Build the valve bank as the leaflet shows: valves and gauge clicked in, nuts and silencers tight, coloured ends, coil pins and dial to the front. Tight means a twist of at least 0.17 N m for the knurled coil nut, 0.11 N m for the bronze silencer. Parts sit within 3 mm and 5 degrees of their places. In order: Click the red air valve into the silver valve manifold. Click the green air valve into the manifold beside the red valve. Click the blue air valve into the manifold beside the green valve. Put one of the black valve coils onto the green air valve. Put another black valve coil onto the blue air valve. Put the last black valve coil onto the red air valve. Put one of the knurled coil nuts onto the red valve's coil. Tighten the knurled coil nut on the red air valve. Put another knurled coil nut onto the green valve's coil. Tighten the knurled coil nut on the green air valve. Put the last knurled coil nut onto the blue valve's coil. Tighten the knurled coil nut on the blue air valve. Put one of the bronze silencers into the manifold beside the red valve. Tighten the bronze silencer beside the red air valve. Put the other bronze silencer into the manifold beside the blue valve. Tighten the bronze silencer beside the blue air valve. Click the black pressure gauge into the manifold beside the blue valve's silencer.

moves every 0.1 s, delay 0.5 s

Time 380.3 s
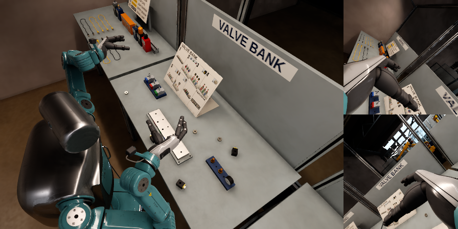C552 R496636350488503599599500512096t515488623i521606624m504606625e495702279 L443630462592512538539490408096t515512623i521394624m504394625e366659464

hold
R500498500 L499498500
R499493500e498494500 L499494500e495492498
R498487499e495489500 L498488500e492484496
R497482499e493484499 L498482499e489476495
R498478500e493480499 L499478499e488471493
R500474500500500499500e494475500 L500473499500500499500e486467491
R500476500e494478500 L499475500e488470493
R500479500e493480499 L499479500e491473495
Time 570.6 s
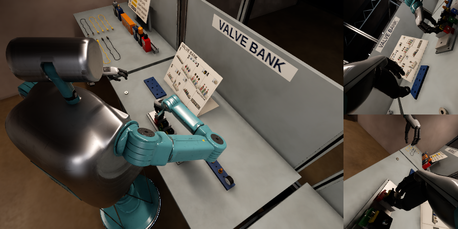C552 R484719423498600504450496586020t515528625i524563625m507562625e541669343 L423702479541584535410544499034t515478624i524429625m507428626e330681416

R500500501500499500500t502521493i498490497m500492497
Rt502522493i498489497
Rt502523492
hold
Ri498489496
R500499501
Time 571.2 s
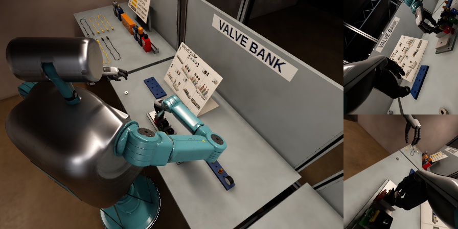C552 R484719423498600503450496586017t515531624i524563625m506562625e541669343 L423702479541584535410544499034t515478624i524429625m507428626e330681416

R500498501
R500497501
hold
R500497501
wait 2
R500499501t502531487i498484494m500487494
R500500501t503533485i498483493m500486493
R499501500500501500500t503535484i497482493m499486493
R499501500t504534485
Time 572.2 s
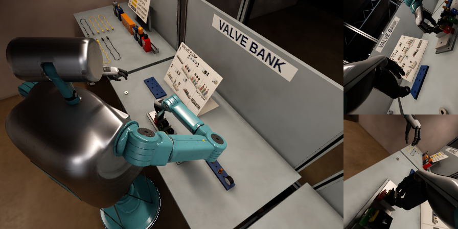C552 R484718423498600503449496586017t515531624i524563625m506561625e541668343 L423702479541584535410544499034t515478624i524429625m507428626e330681416

R499500500500501500500t506533485
R499500500500503500500t507533485e501499500
R500500500500506501500t508533485
R500500500500509500500
R500500500500511500500
R500500501500511500500
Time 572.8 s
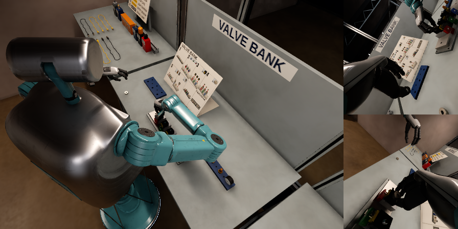C552 R484719423498600503450496587014t511532624i524562625m505560624e541669343 L423702478541584535410544499034t515478624i524429625m507428626e330681416

R500500501500507500500
R500500500500503500500
Rt512533485i497482493
hold
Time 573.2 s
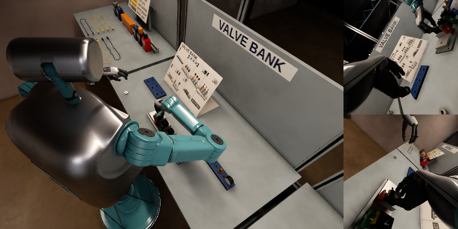C552 R484719423499600504459496591014t510533624i524562625m505560624e540670342 L423702478541584535410544499034t515478624i524429625m507428626e330681416

R500500501500499500500t510525490i497486495m500489495
R499500501500493500500t503509498i498495499m500497499
R499500500500488500500t499499500i499501500m500501500
R499499500499487500500t499499500i499501500m500502500
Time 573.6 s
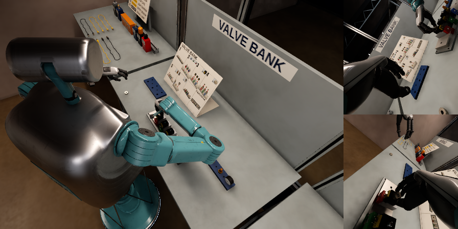C552 R484719423499600504466496594014t509533623i524562625m505560624e539671342 L423702478541584535410544499034t515478624i524429625m507428626e330681416

R500499500498491499500t499499500i499502500m500502500
R500497501497499498500t499499500i500502500m500503500
R500495500497507499500t500494499i500506499m500506500
R499493500498512500500t503494500i500506500m501506501
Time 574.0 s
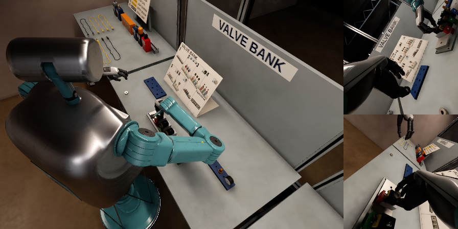C552 R484719423499600504463496593014t510532624i525562625m505560624e540671342 L423702478541584535410544499034t515478624i524429625m507428626e330681416

R499493500499513500500t505495500i499504500
R500495500500508500500i499500501
Rm501501500
R500500500500501499500t502500501i500499500
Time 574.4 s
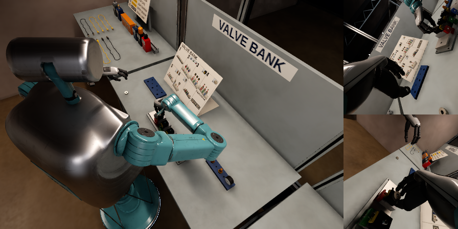C552 R484718423500600501453499589020t509529624i524565625m505563625e541668345 L423702479541584535410544499034t515478624i524429625m507428626e330681416

hold
R500500500500500500500
hold
hold
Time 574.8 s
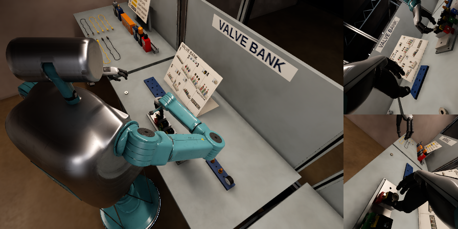C552 R484715423500600500466500594030t514524624i524570626m506569625e540669345 L423702479541584535410544499034t515478624i524429625m507428626e330681416

hold
Re493512496
R499500500e485525492
Re479531491
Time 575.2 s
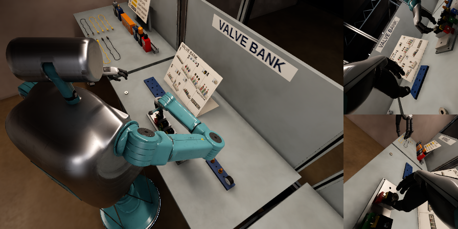C552 R484715423500600500467500594030t515524625i524569625m506569625e540669345 L423702479541584535410544499034t515478624i524429625m507428626e330681416

Re475532491
Re472532492
Re469530493
Re465529495
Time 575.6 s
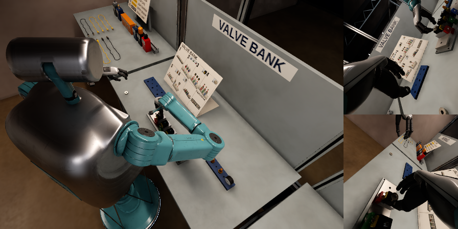C552 R484715423500600500467500594030t515524625i524569625m506569625e539671345 L423702479541584535410544499034t515478624i524429625m507428626e330681416

Re462527497
Re460524498
Re457521500
Re458517502
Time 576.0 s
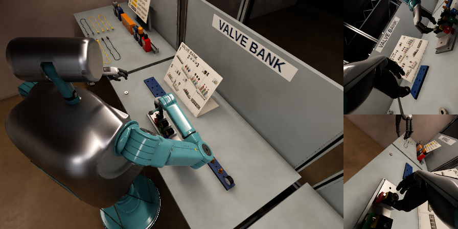C552 R484715423500600500467500594030t515524625i524569625m506569625e529684341 L423702479541584535410544499034t515478624i524429625m507428626e330681416

R500501500e473510502
Re490504501
R501500500
hold
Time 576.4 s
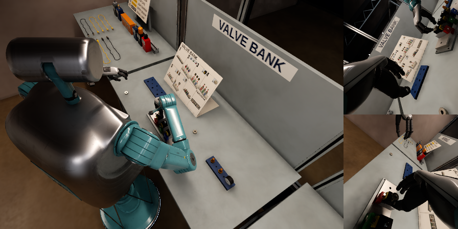C552 R484715423500600500467500594030t515524625i524569625m506569625e513696339 L423702479541584535410544499034t515478624i524429625m507428626e330681416

hold
R499492500e508496503
R499483500e516493506
R500471500502499499500
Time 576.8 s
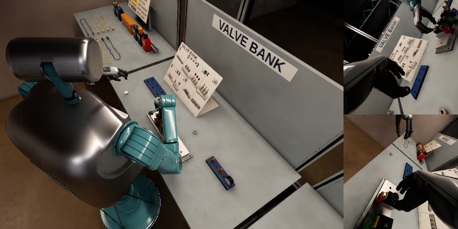C552 R484716423500600500467500594030t515524625i524569625m506569625e501701339 L423702479541584535410544499034t515478624i524429625m507428626e330681416

R502461499503498499500
R510458497506498498500
R521461495510497497500
R535472493511496497500
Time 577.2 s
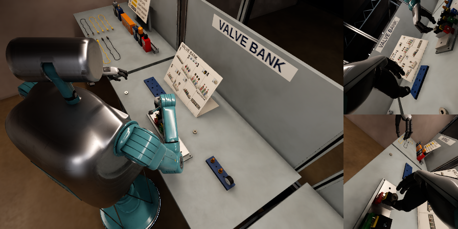C552 R484713423500600500467500594030t515524625i524569625m506569625e502700339 L423702479541584535410544499034t515478624i524429625m507428626e330681416

R544482491511496497500
R549490491511497497500
R550494491512498497500e515497467
R551496491512498498500e511497468
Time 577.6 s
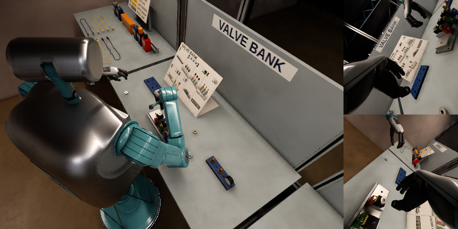C552 R489695423503599510464492593030t515524625i524569625m506569625e510696344 L423702479541584535410544499034t515478624i524429625m507428626e330681416

R551498491511498498500e509496470
R551502491511498498500e507497472
R548508491511498498500e502499475
R537520493511499498500e492505478
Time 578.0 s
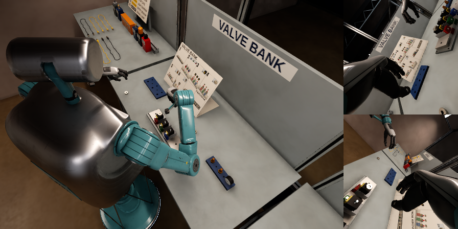C552 R506690420506597525459480589030t515524625i524569625m506569625e518694336 L423702479541584535410544499034t515478624i524429625m507428626e330681416

R523530495510499498500
R511529497507500499500
R503522499504500499500
R500512500
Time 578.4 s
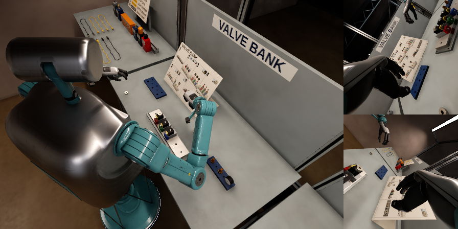C552 R530690417507590543455465582030t515524625i524569625m506569625e522692320 L423702479541584535410544499034t515478624i524429625m507428626e330681416

hold
hold
hold
B498498497
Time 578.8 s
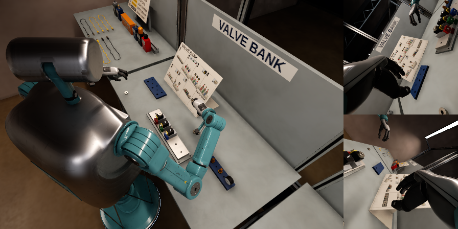C552 R537701416508585553454456577030t515524625i524569625m506569625e517695314 L423702479541584535410544499034t515478624i524429625m507428626e330681416

B494491487
B487481473
B480472459
B474465447
B469459438
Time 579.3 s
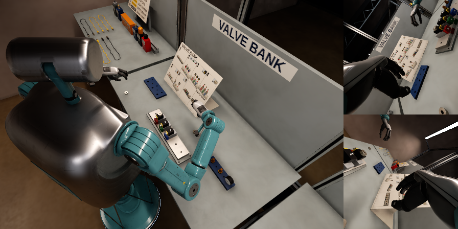C552 R537702415508585553454456577030t515524625i524569625m506569625e516696313 L424702478541584535410544499034t515478624i524429625m507428626e330681416

B466455432
B464453429
B464453429
B466455431
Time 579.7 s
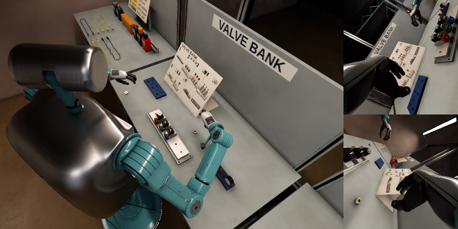C552 R548702394513585552461457581030t515524625i524569625m506569625e518696299 L441702467544584531411544507034t515478624i524429625m507428626e340681415

B469459437
B473464446
B478471456
B485479468
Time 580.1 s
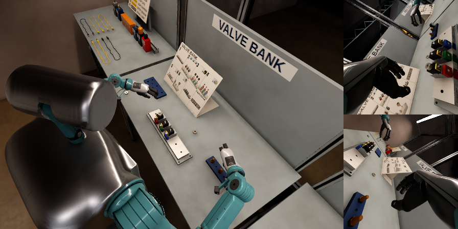C552 R567702335525585547482456588030t515524625i524569625m506569625e514696246 L481702432550584519415544528034t515478624i524429625m507428626e372681404

B492489483
hold
hold
hold
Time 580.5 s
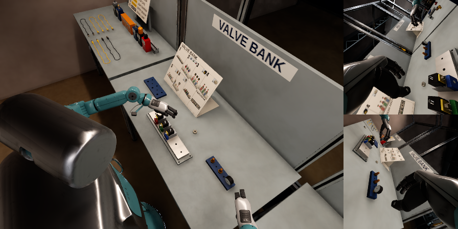C552 R571702291533584542497456590030t515524625i524569625m506569625e503696213 L503701401553584511421544543034t515478624i524429625m507428626e391681393

hold
hold
hold
hold
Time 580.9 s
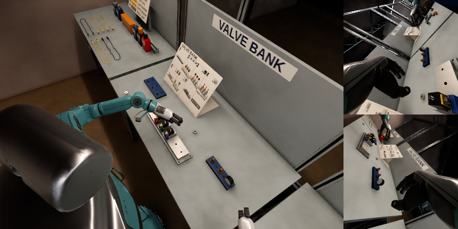C552 R571702284534584541500456590030t515524625i524569625m506569625e501696207 L506702396553584509422544545034t515478624i524429625m507428626e394681390

L500491500500498501500
L497484502500494502500
L488488513500489503500
L478498524499485504500
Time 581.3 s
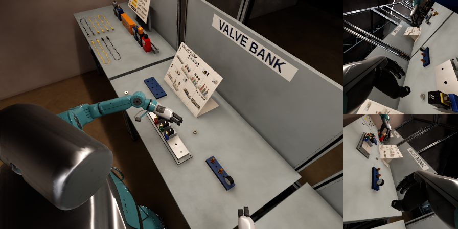C552 R571702284534585541500456590030t515524625i524569625m506569625e501696207 L506702396553584509422544545034t515478624i524429625m507428626e394681391

L473504530498483504500
L472507531498482505500
L473508531499481505500e483503488
L473510531498481505500e487507486
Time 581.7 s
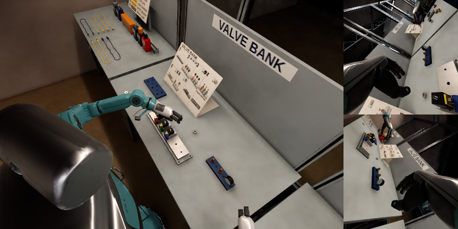C552 R571702284534585541500456590030t515524625i524569625m506569625e501696207 L505698397551585512419543540034t515478624i524429625m507428626e393680392

L472511531497481505500e489507486
L472511531497481505500
L473511531497481504500
L473511531497481504500
